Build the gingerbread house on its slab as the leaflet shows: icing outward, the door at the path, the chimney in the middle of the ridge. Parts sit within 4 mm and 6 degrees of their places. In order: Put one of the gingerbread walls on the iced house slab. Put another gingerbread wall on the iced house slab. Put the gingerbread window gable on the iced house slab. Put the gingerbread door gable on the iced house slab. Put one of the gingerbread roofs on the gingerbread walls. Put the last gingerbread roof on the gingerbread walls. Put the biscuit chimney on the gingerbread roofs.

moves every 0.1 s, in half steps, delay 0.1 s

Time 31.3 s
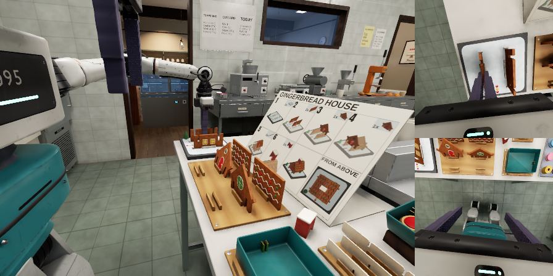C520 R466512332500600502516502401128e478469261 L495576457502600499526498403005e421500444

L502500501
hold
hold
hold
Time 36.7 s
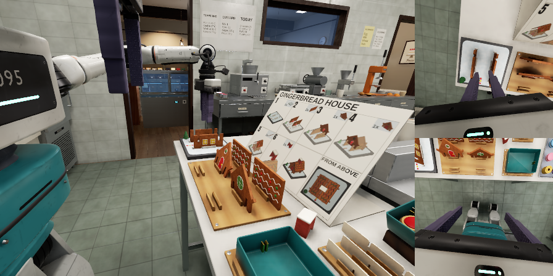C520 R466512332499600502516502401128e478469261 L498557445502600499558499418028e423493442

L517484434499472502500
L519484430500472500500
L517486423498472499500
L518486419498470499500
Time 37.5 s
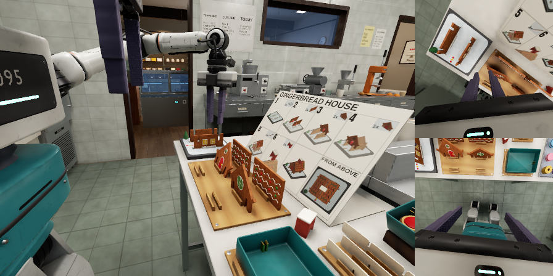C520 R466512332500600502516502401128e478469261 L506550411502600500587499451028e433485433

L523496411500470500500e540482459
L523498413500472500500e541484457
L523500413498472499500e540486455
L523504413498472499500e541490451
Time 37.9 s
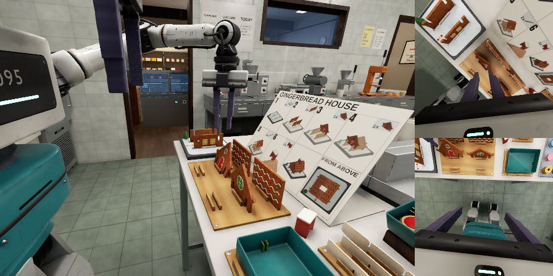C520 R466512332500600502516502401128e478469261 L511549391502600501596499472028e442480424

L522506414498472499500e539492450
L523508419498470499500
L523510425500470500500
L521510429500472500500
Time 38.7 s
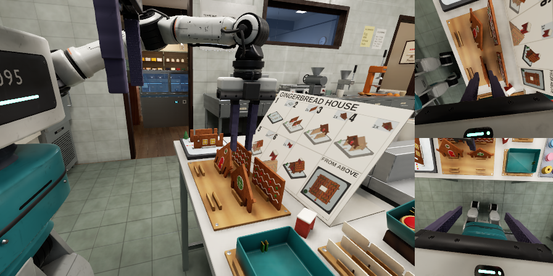C520 R466512332500600502516502401128e478469261 L521554358501600500599499516028e458479401

L507516475499484497500
L500514494
L499514502
L501512503500500500500
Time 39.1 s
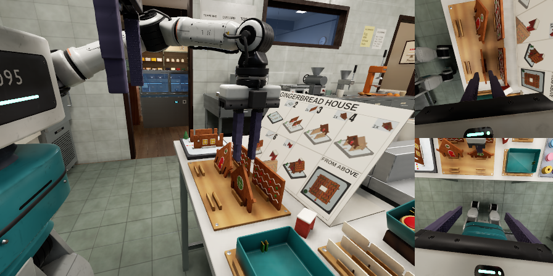C520 R466512332500600502516502401128e478469261 L522557353502600500596498526028e460480397

L499512502
L498514499
L500514500
L500516500
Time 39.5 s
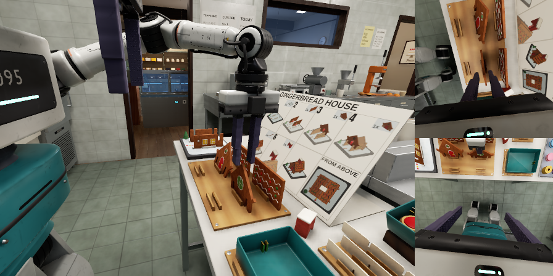C520 R466512332500600502516502401128e478469261 L522560354502600501596498526028e461481397

L500522500
L500526500
L500528500
L500528500
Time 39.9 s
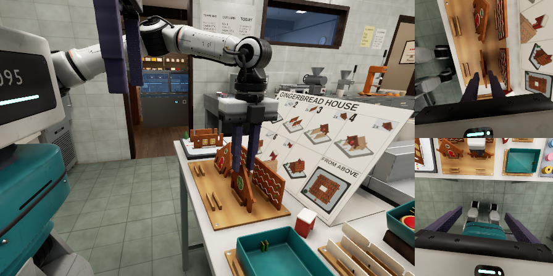C520 R466512332500600502516502401128e478469261 L522565354502600500596498526028e462483397

L500528500
L500526500
L501520498
L500510500
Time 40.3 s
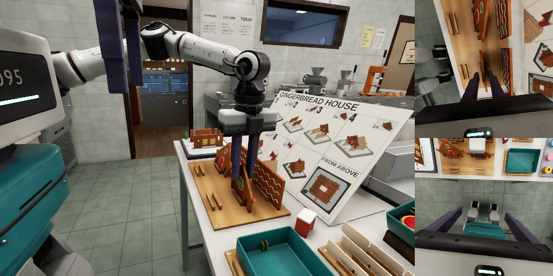C520 R466512332500600502516502401128e478469261 L522571354502600500596498526028e463486398

L500506500
L500506500
L500506500
L503506499
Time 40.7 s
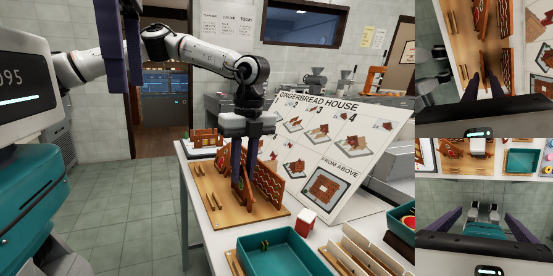C520 R466512332500600502516502401128e478469261 L522573354502600500596498526028e463487398

hold
L500500500
hold
hold
L500500500500500500495
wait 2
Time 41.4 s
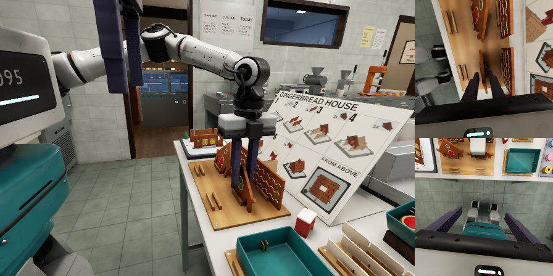C520 R466512332500600502516502401128e478469261 L522573353502600500596498526028e463487398

L500500500500500500495
hold
L500500500500500500495
hold
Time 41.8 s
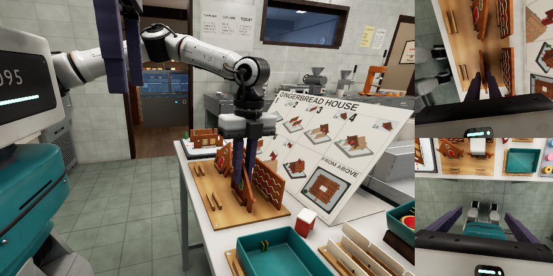C520 R466512332500600502516502401128e478469261 L522573353502600501596498526019e463487398

L500500500500500500496
hold
L500500500500500500497
hold
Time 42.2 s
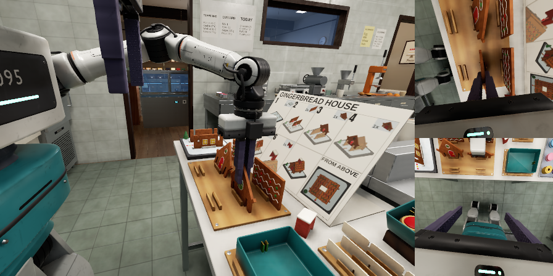C520 R466512332500600502516502401128e478469261 L522573353502600501596498526009e463487398

hold
hold
L500500500500500500497
hold
L500500500500500500505
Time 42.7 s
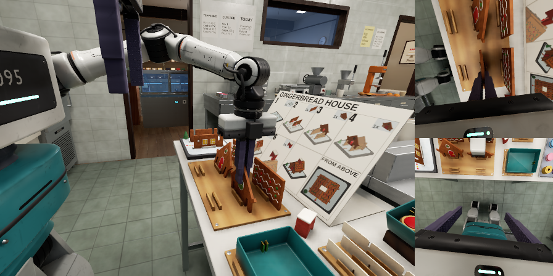C520 R466512332500600502516502401128e478469261 L522573353502600501596498526006e463487398

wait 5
L500488500
L499476497
L499470497
L497470501500502500500
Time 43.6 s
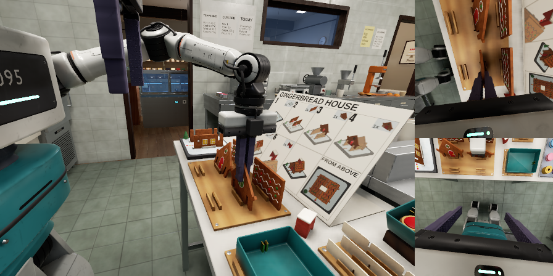C520 R466512332499600502516502401128e478469261 L522571353502600500596498526006e463486398

L497460503500516500500
L495450502499528502500
L492448504499534502500
L494452506500536500500
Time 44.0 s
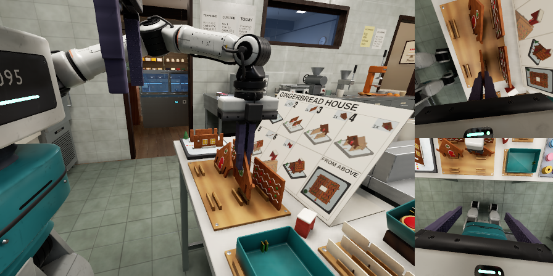C520 R466512332500600502516502401128e478469261 L521562354502600500599498515006e461483398

L494454511500534500500
L494458517502534501500
L494460521500534500500
L494464523500534500500e485484514
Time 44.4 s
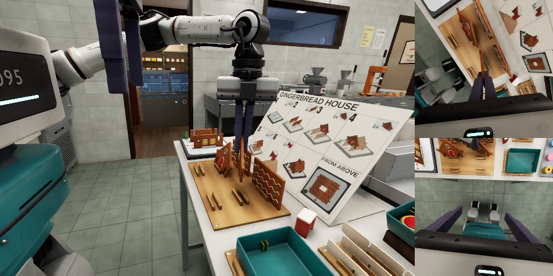C520 R466512332499600502516502401128e478469261 L519552356502600500599498488006e459479400

L492466527500536500500
L494468530500536500500
L493472531500534500500
L492474533502534501500
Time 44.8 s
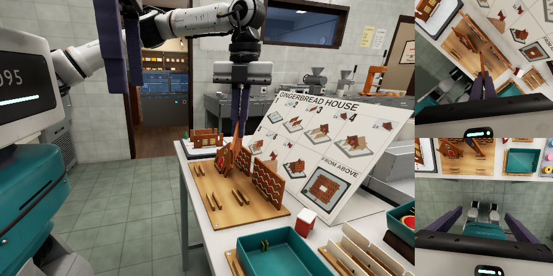C520 R466512332499600502516502401128e478469261 L518544362502600499592498461006e455477404

L492476535502534501500
L491476537500534500500
L491480542500534500500
L493482544500536500500
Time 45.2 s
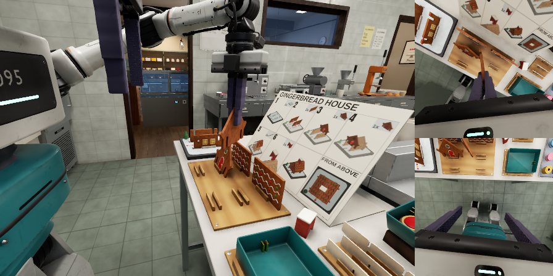C520 R466512332499600502516502401128e478469261 L516538370501600499579498438006e452476409

L495484545500536500500
L495486545500534500500
L493488549502534501500
L493490550502534501500
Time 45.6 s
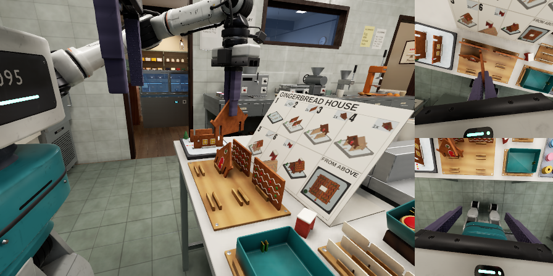C520 R466512332499600502516502401128e478469261 L514535380501600498559498419006e449477415

L493492550500534500500
L493492550500536500500
L493494550500536500500
L494496551500534500500
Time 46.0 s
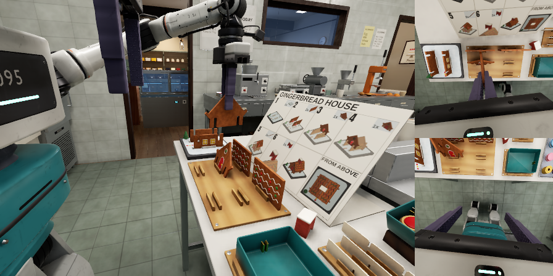C520 R466512332499600502516502401128e478469261 L513533392501600499535498406006e445479420

L496500554502534501500
L494502553502534501500
L494502553500534500500
L496502554500536500500
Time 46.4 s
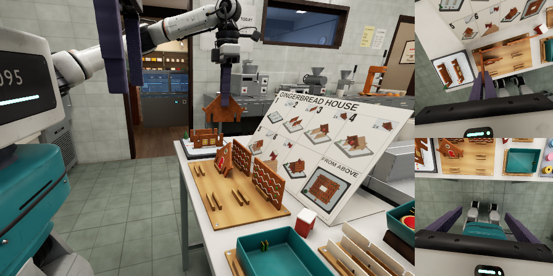C520 R466512332499600502516502401128e478469261 L511532404500600499509499400006e442481425

L494504551500536500500
L494506551502534501500e487504512
L494508551502534501500e485504512
L494510551500536500500
